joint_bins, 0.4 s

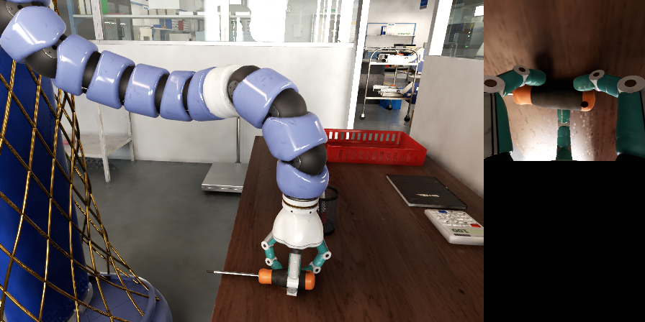R joints 44 6 -29 20 -57 -34 -1, 678 -343 10, 0 0 -100, 81 -59 0, 41, tips 0 -34 137, 19 10 133, -26 14 133. Torso joints 633. Camera 630 -849 427, -9 93 -35, 99 10 1

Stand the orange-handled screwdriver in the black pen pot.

128 128 128 128 128 128 128 31 128 136 124 119 123 123 138 122 123 128
